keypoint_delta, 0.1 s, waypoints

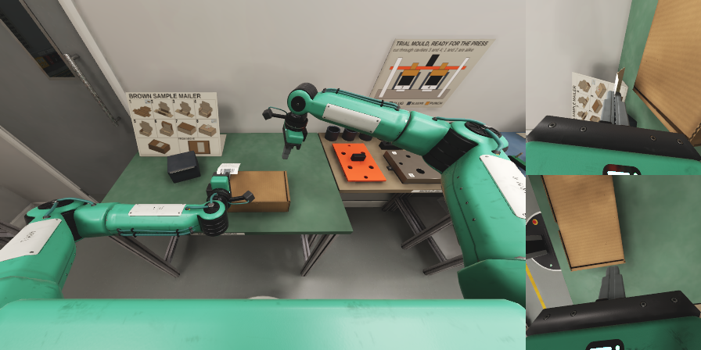R 83 430 481, -14 99 -2, -1 2 100, 0. L -127 466 425, 0 22 97, 0 97 -22, 0. Base. Head 0 48. Camera 614, 0 75 67, 100 0 0

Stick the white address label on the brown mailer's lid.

R500500499501501501501501501 L598503467494494501494503499 B500500501 E503499
